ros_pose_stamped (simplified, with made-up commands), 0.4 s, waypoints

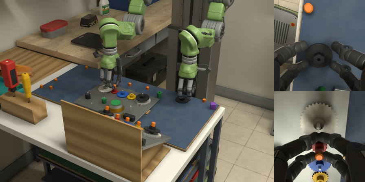R 511 -38 58, 0 -1 -100, -99 -12 0, 0, tips 19 -6 145, 18 5 145, -18 11 146, -18 -12 146. L 363 254 48, 0 0 -100, 95 31 0, 36, tips 18 26 146, 18 -26 146, -18 -26 146, -18 26 146. Base. Camera 1470 883 793, -67 -54 -50, -63 78 -1
right_pose: {position: {x: 0.5108, y: -0.0378, z: 0.0585}, orientation: {x: 0.748, y: -0.664, z: 0.002, w: 0.004}}
right_gripper: {position: 0.0000}
right_thumb: {thumb_x: 0.0188, thumb_y: -0.0059, thumb_z: 0.1452}
right_index: {index_x: 0.0184, index_y: 0.0050, index_z: 0.1453}
right_middle: {middle_x: -0.0184, middle_y: 0.0111, middle_z: 0.1463}
right_ring: {ring_x: -0.0184, ring_y: -0.0125, ring_z: 0.1456}
left_pose: {position: {x: 0.3626, y: 0.2538, z: 0.0482}, orientation: {x: -0.588, y: -0.809, z: 0.001, w: 0.001}}
left_gripper: {position: 0.0358}
left_thumb: {thumb_x: 0.0182, thumb_y: 0.0256, thumb_z: 0.1460}
left_index: {index_x: 0.0184, index_y: -0.0262, index_z: 0.1464}
left_middle: {middle_x: -0.0184, middle_y: -0.0256, middle_z: 0.1463}
left_ring: {ring_x: -0.0184, ring_y: 0.0257, ring_z: 0.1464}
base: {forward: 0.0000, left: 0.0000, turn_left: 0.000}

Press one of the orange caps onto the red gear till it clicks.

right_pose: {position: {x: 0.5101, y: -0.0378, z: 0.0554}, orientation: {x: 0.748, y: -0.664, z: 0.002, w: 0.004}}
right_thumb: {thumb_x: 0.0188, thumb_y: 0.0025, thumb_z: 0.1410}
right_index: {index_x: 0.0184, index_y: -0.0091, index_z: 0.1379}
right_middle: {middle_x: -0.0184, middle_y: -0.0052, middle_z: 0.1385}
right_ring: {ring_x: -0.0184, ring_y: 0.0025, ring_z: 0.1389}
left_gripper: {position: 0.0355}
left_thumb: {thumb_x: 0.0182, thumb_y: 0.0255, thumb_z: 0.1460}
left_index: {index_x: 0.0184, index_y: -0.0263, index_z: 0.1463}
left_middle: {middle_x: -0.0184, middle_y: -0.0257, middle_z: 0.1462}
left_ring: {ring_x: -0.0184, ring_y: 0.0254, ring_z: 0.1466}
base: {forward: -0.0001, left: -0.0001, turn_left: -0.001}
